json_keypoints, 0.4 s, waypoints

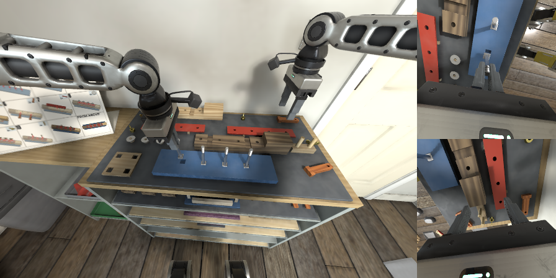R 519 -262 164, 0 0 -100, 100 -7 0, 70. L 401 99 122, 9 -10 -99, -99 8 -10, 9. Base. Head 0 45. Camera 121 -1 421, 71 0 -71, 0 -100 0
{"right": {"points": [519.0, -262.3, 283.5, 474.1, -258.8, 163.5, 563.9, -265.0, 163.5]}, "left": {"points": [389.8, 110.8, 241.2, 386.4, 100.0, 120.9, 414.8, 97.9, 123.7]}, "base": [0.0, 0.0, 0.000], "head": [-0.001, 0.786]}

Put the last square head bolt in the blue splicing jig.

{"right": {"points": [519.2, -262.1, 283.8, 473.9, -259.0, 163.9, 563.8, -264.6, 163.6]}, "left": {"points": [389.0, 106.6, 227.3, 390.0, 94.8, 107.5, 409.9, 93.3, 109.5]}, "base": [0.2, -0.1, -0.001]}
